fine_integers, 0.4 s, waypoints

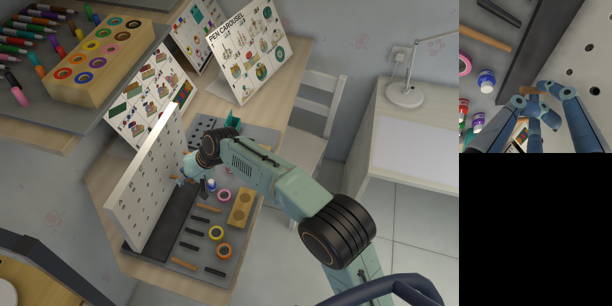R 597 -125 101, 49 12 -86, 84 19 50, 19, tips 0 28 100, 12 4 147, -11 4 147. Camera 155 264 938, 36 -51 -78, -84 -53 -4
59710,-12453,10066,17216,21549,5881,1870,0,2773,10044,1176,385,14716,-1137,363,14701

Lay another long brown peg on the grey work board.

55705,-17340,10066,17235,21555,5868,419,0,2774,10093,129,225,14284,-135,191,14273
